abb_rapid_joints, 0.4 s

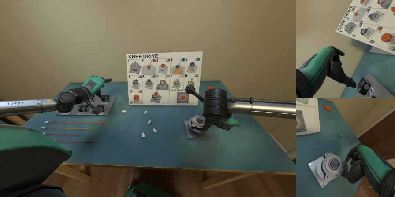R joints 109 34 -109 121 64 -98 130, 440 -111 67, -1 0 -100, 73 -69 -1, 3, tips 15 33 106, 18 59 107, 7 43 65, -10 42 58, -22 41 53. L joints 54 114 -75 134 -31 -34 102, 458 436 132, 63 32 -70, -77 24 -59, 69, tips 15 12 123, 15 -101 125, 7 -43 75, -10 -40 66, -21 -39 60. Torso joints 243. Base. Head 22 36. Camera 134 33 451, 67 30 -68, 37 -93 -5
T_ROB_R: MoveAbsJ [108.5,34.3,-109.3,121.2,63.6,-98.0,130.5], vmax, fine, tool0;
T_ROB_R: g_MoveTo 2.9;
T_ROB_R: Set_thumb [15.4,33.3,106.3];
T_ROB_R: Set_index [18.3,58.9,107.4];
T_ROB_R: Set_middle [6.7,43.5,65.0];
T_ROB_R: Set_ring [-9.8,41.6,57.7];
T_ROB_R: Set_little [-21.7,41.0,52.8];
T_ROB_L: MoveAbsJ [54.1,113.8,-75.5,134.1,-31.1,-33.7,102.1], vmax, fine, tool0;
T_ROB_L: g_MoveTo 69.3;
T_ROB_L: Set_thumb [15.3,12.1,123.0];
T_ROB_L: Set_index [15.0,-101.1,125.1];
T_ROB_L: Set_middle [6.6,-43.3,74.6];
T_ROB_L: Set_ring [-9.7,-40.1,66.2];
T_ROB_L: Set_little [-21.2,-39.4,60.0];
Set_torso [242.9];
Set_base [0.0,0.0,0.0];
Set_head [22.0,35.9];

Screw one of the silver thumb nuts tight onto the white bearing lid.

T_ROB_R: MoveAbsJ [112.7,30.8,-113.3,118.8,68.6,-96.8,135.6], vmax, fine, tool0;
T_ROB_R: g_MoveTo 4.5;
T_ROB_R: Set_thumb [15.4,31.5,106.3];
T_ROB_R: Set_index [18.3,60.0,107.5];
T_ROB_R: Set_middle [6.7,43.5,66.0];
T_ROB_R: Set_ring [-9.8,41.6,58.7];
T_ROB_R: Set_little [-21.7,41.0,53.8];
T_ROB_L: MoveAbsJ [54.1,113.7,-75.4,134.1,-30.9,-33.7,101.9], vmax, fine, tool0;
T_ROB_L: g_MoveTo 69.6;
T_ROB_L: Set_thumb [15.2,12.4,123.4];
T_ROB_L: Set_index [15.0,-105.2,124.2];
T_ROB_L: Set_middle [6.6,-43.3,74.7];
T_ROB_L: Set_ring [-9.7,-40.1,65.5];
T_ROB_L: Set_little [-21.0,-39.4,60.0];
Set_base [0.2,-0.1,0.0];
